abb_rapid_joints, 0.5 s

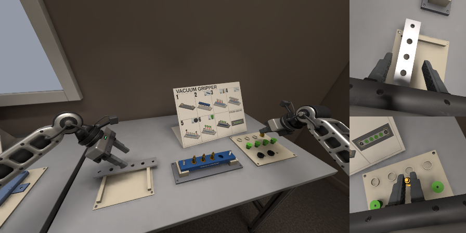R joints 29 56 -4 81 -122 73 -7, 548 -508 78, 61 1 -79, 2 -100 1, 11. L joints 50 46 -43 104 -92 84 -38, 455 145 81, 7 -54 -84, -99 -13 0, 59. Torso joints 396. Base. Camera 130 -10 434, 86 -10 -50, -11 -99 0
T_ROB_R: MoveAbsJ [29.4,55.8,-4.2,81.0,-122.2,73.2,-6.7], vmax, fine, tool0;
T_ROB_R: g_MoveTo 10.7;
T_ROB_L: MoveAbsJ [50.2,46.4,-43.0,104.0,-92.5,84.0,-37.6], vmax, fine, tool0;
T_ROB_L: g_MoveTo 58.9;
Set_torso [395.8];
Set_base [0.0,0.0,0.0];

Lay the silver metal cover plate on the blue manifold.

T_ROB_R: MoveAbsJ [20.2,57.0,-1.3,105.4,-118.6,79.4,2.1], vmax, fine, tool0;
T_ROB_R: g_MoveTo 0.0;
